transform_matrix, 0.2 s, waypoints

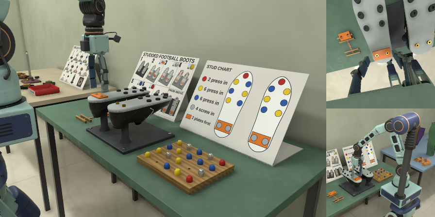R 390 177 181, 1 0 -100, 4 -100 0, 80. Base. Camera -37 -772 404, 58 76 -30, 79 -61 0
matrix: 0.999 0.038 0.006 0.390 0.038 -0.999 0.000 0.177 0.006 0.000 -1.000 0.181; gripper: 0.080
base: 0.000 0.000 0.000

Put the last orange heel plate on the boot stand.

matrix: 0.999 0.039 0.002 0.414 0.039 -0.999 -0.002 0.217 0.002 0.002 -1.000 0.186; gripper: 0.084
